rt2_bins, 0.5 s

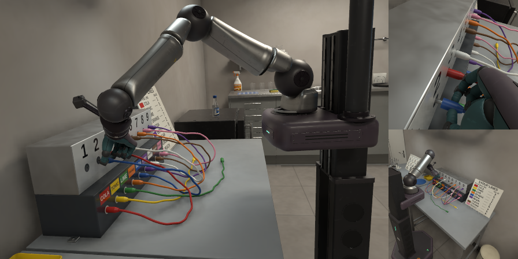R 621 161 164, 43 -7 -90, -15 -99 0, 3, tips 18 34 106, 19 58 108, 6 45 63, -10 43 56, -22 41 51. Base. Camera 313 925 416, 7 -97 -21, -100 -6 -7

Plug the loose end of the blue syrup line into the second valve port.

0 135 127 129 128 128 111 255 128 128 128 128 128 128 128 128 128 128 128 128 128 128 128 128 128 128
